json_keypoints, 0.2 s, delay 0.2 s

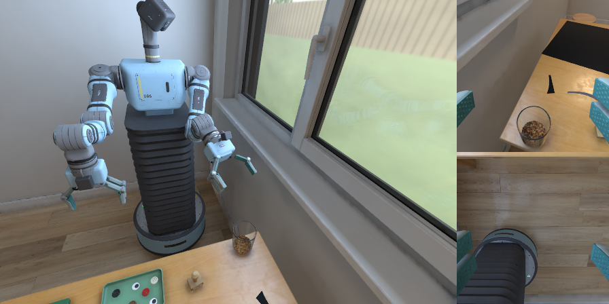R 552 -213 921, 0 0 -100, 0 -100 0, 120. L 656 195 1007, 83 30 -47, 34 -94 0, 119. Camera 1079 -21 1411, -78 32 -54, 33 94 7
{"right": {"points": [551.6, -212.7, 1040.8, 551.6, -142.7, 920.8, 551.5, -282.7, 920.8]}, "left": {"points": [556.8, 158.7, 1063.9, 679.9, 129.8, 1007.3, 632.4, 260.2, 1007.4]}}

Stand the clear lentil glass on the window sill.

{"right": {"points": [552.3, -212.9, 1000.4, 552.3, -142.9, 880.4, 552.2, -282.8, 880.3]}, "left": {"points": [556.8, 158.2, 1024.3, 679.9, 129.2, 967.5, 632.4, 259.6, 967.7]}}
